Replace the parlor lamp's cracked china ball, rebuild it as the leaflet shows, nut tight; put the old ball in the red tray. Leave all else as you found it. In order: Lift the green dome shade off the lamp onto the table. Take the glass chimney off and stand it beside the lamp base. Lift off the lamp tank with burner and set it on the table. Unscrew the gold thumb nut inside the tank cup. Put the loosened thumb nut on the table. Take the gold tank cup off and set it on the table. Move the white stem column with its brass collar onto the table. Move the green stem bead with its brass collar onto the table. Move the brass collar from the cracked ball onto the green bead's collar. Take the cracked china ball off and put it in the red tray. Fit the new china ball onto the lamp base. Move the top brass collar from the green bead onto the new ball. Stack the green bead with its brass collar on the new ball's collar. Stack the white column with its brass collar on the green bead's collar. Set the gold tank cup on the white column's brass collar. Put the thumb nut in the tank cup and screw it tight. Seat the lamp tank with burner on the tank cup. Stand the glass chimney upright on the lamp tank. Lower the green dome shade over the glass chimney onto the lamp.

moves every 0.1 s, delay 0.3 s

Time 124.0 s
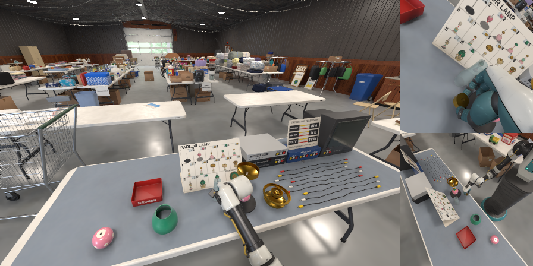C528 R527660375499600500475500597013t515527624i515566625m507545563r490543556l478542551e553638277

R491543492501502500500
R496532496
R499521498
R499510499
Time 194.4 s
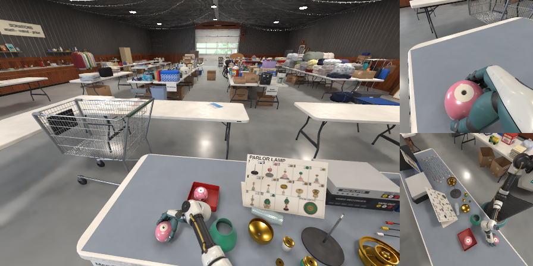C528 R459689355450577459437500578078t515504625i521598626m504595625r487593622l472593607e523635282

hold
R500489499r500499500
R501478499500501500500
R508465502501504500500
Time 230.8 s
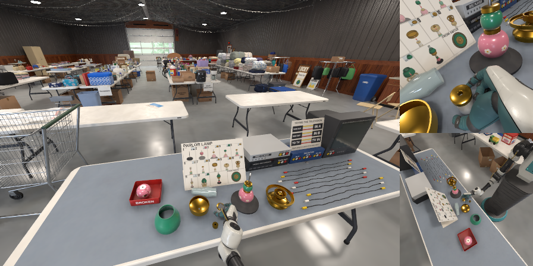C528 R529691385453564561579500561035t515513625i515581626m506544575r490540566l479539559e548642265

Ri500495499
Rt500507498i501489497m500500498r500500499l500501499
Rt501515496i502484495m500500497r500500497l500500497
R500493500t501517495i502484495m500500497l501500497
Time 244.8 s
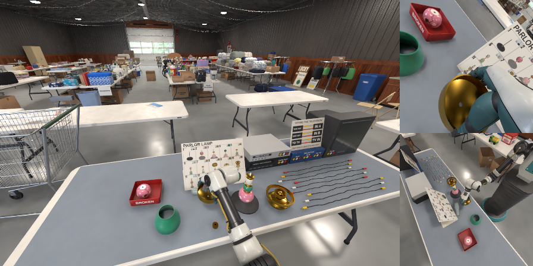C528 R510658384500600500443499582096t515483621i521610622m504609624r488604621l472602604e542632291

R528474505500520499500
R529477508500520500500
R531479511500520500500
R532481512500520500500
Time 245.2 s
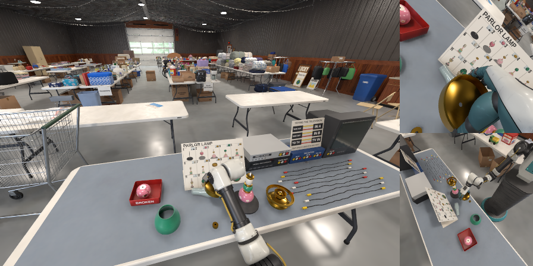C528 R518647384499600500465499594096t515483621i521610622m504609624r488603621l472602604e546632291

R533483513500520499500
R534483513500520499500
R534482513500521500500
R534482513500521500500
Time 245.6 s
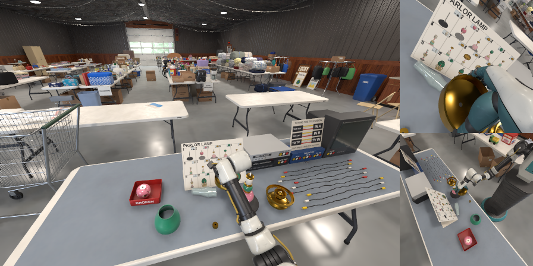C528 R530639388499600501492499600096t515483621i521610622m504609624r488604621l472602604e551629296

R533482513500520499500
R533482514500520499500
R533483513500520499500i499494502m501495501r501497501
R532484512501520500500
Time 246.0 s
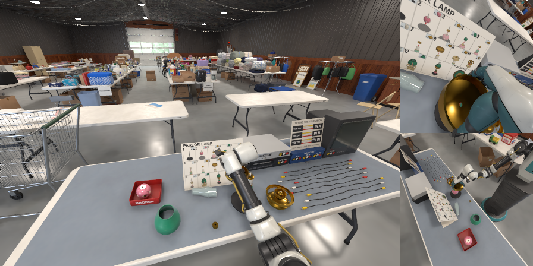C528 R545633394499600500524500597096t515483621i521610622m504609624r487604621l472602604e555623301

R528489511501517500500
R523495508500513499500
R514506505500508499500
R506513501500504499500
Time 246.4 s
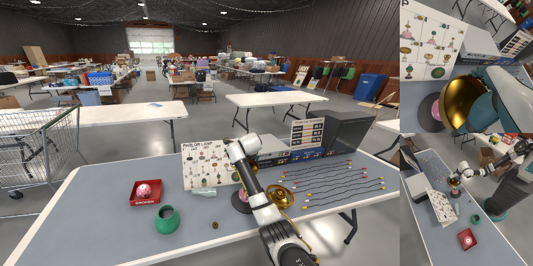C528 R559627400500600500549500587096t515483621i521609622m504609624r488603622l472602604e556617308

R501511499
hold
R499498499501500500500t499504501i499495502m500495501
R499498499
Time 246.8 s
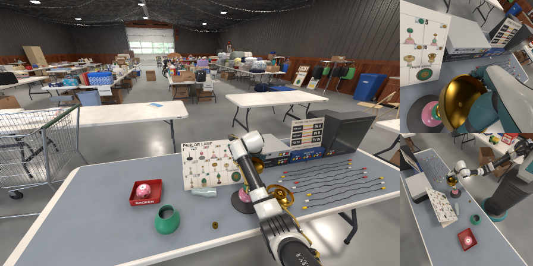C528 R565629402500600500560500580096t515483621i521609622m505609624r488603622l472602604e556615309

hold
R500499498
R499501499
R499503499
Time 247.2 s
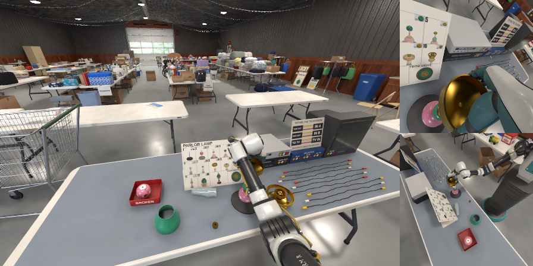C528 R565631403500600500560500580096t515483620i521610622m504608625r488603622l472602604e556615309

R499504499
R499504498
R499504498
R499503499
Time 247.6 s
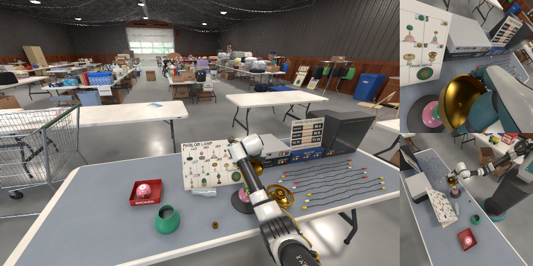C528 R565632403500600501560500580096t515483620i521610622m504608625r488603622l472602604e556616309

R500503499
R500504499
R500504498
R499504498
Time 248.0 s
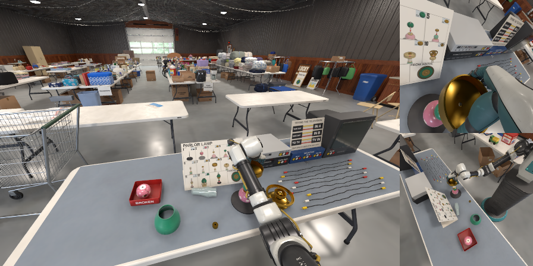C528 R565634403500600500560500580096t515483620i521610622m504608625r488603622l472602604e556617308

R499504498
R499504499
R500502499
hold
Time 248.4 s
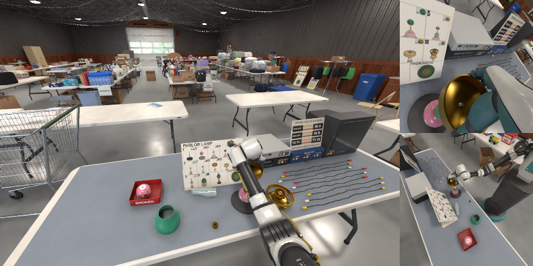C528 R565637403500600500560500580096t515483620i521610622m504608625r488603622l472602604e556617307

hold
Rt499502500i500497501m500498500r501499500
Rt499500500i500499500m500499500r499500500
R499498498t500498499i500502499m500502499r500502500l500502499
R499495498t500496498i500505498m500504498r500505499l500505497
